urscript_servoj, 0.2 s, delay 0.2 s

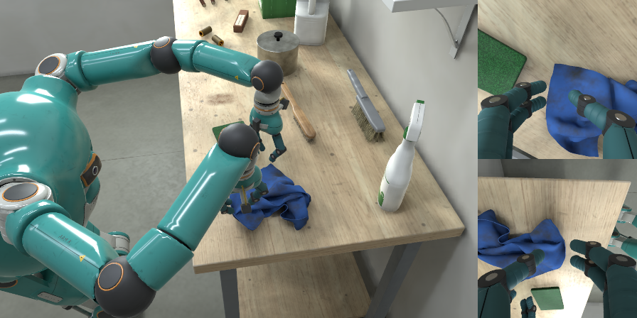R joints 111 76 -58 97 -71 96 46, 519 -218 1003, 1 21 -98, -100 -7 -3, 32, tips 0 -25 145, 12 24 147, -12 24 147. L joints 132 21 -81 41 -76 97 -4, 611 -41 973, 0 0 -100, 62 -79 0, 28, tips 0 23 146, 12 -22 147, -12 -22 147. Torso joints 380. Camera 456 -804 1743, 8 70 -71, 99 -14 -3
servoj([1.9365, 1.3335, -1.0198, 1.6938, -1.2306, 1.6837, 0.8079]) # right
rq_move(190) # right
set_thumb([0.000, -0.025, 0.145]) # right
set_index([0.012, 0.024, 0.147]) # right
set_middle([-0.012, 0.024, 0.147]) # right
servoj([2.2960, 0.3669, -1.4135, 0.7071, -1.3318, 1.6904, -0.0619]) # left
rq_move(199) # left
set_thumb([0.000, 0.023, 0.146]) # left
set_index([0.012, -0.022, 0.147]) # left
set_middle([-0.012, -0.022, 0.147]) # left
set_torso([0.380])

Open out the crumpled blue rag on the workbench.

servoj([2.0288, 1.2662, -1.1381, 1.6962, -1.3182, 1.7693, 0.7780]) # right
servoj([2.2958, 0.3654, -1.4133, 0.7039, -1.3324, 1.6909, -0.0633]) # left
rq_move(198) # left
set_index([0.012, -0.023, 0.147]) # left
set_middle([-0.012, -0.023, 0.147]) # left
